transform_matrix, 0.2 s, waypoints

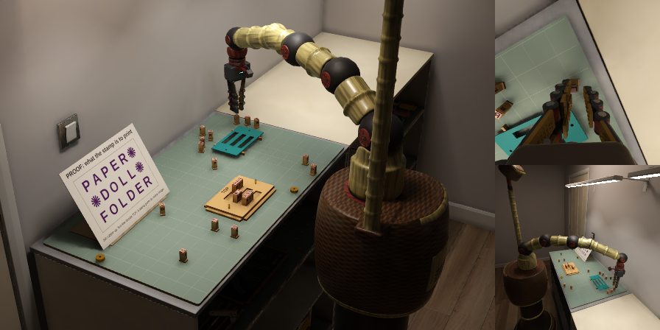R 752 -430 994, 0 0 -100, -42 -91 0, 19. Base. Camera -510 1759 2228, 42 -75 -51, -87 -49 0
matrix: 0.908 -0.418 -0.005 0.752 -0.418 -0.908 0.001 -0.430 -0.005 0.001 -1.000 0.994; gripper: 0.019
base: 0.000 0.000 0.000

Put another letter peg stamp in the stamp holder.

matrix: 0.908 -0.418 -0.004 0.751 -0.418 -0.908 0.001 -0.428 -0.004 0.001 -1.000 0.994
